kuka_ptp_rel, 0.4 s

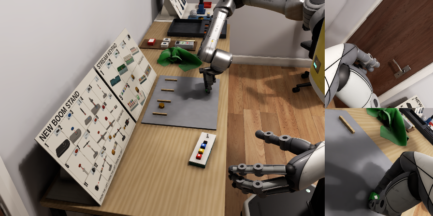R joints 73 65 -101 116 -125 90 -29, 467 -354 25, 0 0 -100, 25 -97 0, 4, tips 16 36 135, 17 65 136, 7 47 80, -11 43 71. L joints -12 42 58 136 -117 70 -88, 439 466 388, 84 -51 -20, -50 -86 10, 104, tips 9 10 133, 25 -112 135, 6 -113 135, -11 -113 131. Torso joints 693. Base. Camera 558 898 794, 9 -81 -58, -100 -8 -3

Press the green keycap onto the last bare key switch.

R: GRIP(0.0)
R: SET_thumb({thumb_x 0.9, thumb_y 7.4, thumb_z -0.6})
R: SET_index({index_x 1.0, index_y -4.9, index_z -0.4})
R: SET_middle({middle_x 0.1, middle_y 0.1, middle_z -5.0})
R: SET_ring({ring_x 0.0, ring_y 0.3, ring_z -4.0})
